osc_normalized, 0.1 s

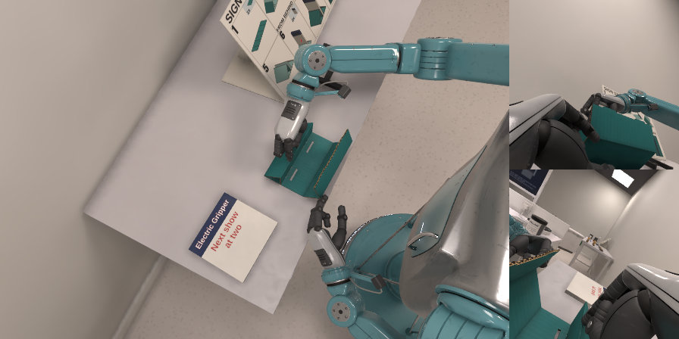R 467 25 67, -20 40 -89, 6 92 40, 0, tips 21 44 80, 17 48 125, 6 44 74. L 326 73 49, 26 -94 -22, -84 -11 -52, 21, tips 15 -21 125, 15 -71 126, 7 -43 74. Base. Camera 293 322 973, 24 -24 -94, -84 -53 -8

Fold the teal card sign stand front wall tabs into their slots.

[0.000, 0.000, 0.000, 0.000, 0.000, 0.000, 1.00, 0.000, 0.000, 0.000, 0.000, 0.000, 0.000, 0.000, 0.000, 0.000, 0.064, 0.002, 0.041, 0.030, -0.080, -0.004, 0.47, -0.001, -0.006, 0.000, 0.000, 0.000, 0.000, 0.000, 0.000, 0.000, 0.000, 0.000, 0.000]
